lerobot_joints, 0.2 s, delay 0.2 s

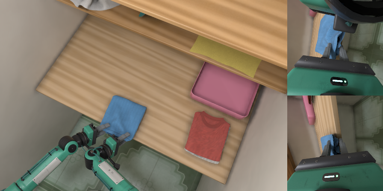R joints 40 2 -95 66 -17 -86 13, 591 11 15, 82 -32 -48, -51 -1 -86, 28. L joints -3 7 -14 87 42 -23 -115, 587 122 18, 78 -43 -45, -50 -1 -87, 27. Torso joints 822. Base. Camera 410 -214 1265, 31 19 -93, 46 -89 -2
{"right_j1.pos": 40.0, "right_j2.pos": 2.1, "right_j3.pos": -95.4, "right_j4.pos": 65.9, "right_j5.pos": -17.2, "right_j6.pos": -85.7, "right_j7.pos": 13.0, "right_grip.pos": 25, "left_j1.pos": -3.1, "left_j2.pos": 7.3, "left_j3.pos": -14.4, "left_j4.pos": 86.8, "left_j5.pos": 41.5, "left_j6.pos": -23.3, "left_j7.pos": -115.4, "left_grip.pos": 25, "t1.pos": 822.5, "forward.pos": 0.0, "left.pos": 0.0, "turn_left.pos": 0.0}

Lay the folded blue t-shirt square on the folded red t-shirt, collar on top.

{"right_j1.pos": 39.3, "right_j2.pos": 1.8, "right_j3.pos": -95.6, "right_j4.pos": 65.2, "right_j5.pos": -17.6, "right_j6.pos": -85.5, "right_j7.pos": 13.5, "right_grip.pos": 11, "left_j1.pos": -3.4, "left_j2.pos": 7.7, "left_j3.pos": -15.0, "left_j4.pos": 86.1, "left_j5.pos": 42.5, "left_j6.pos": -22.2, "left_j7.pos": -116.0, "left_grip.pos": 11, "t1.pos": 822.7, "forward.pos": 0.1, "left.pos": 0.0, "turn_left.pos": 0.0}
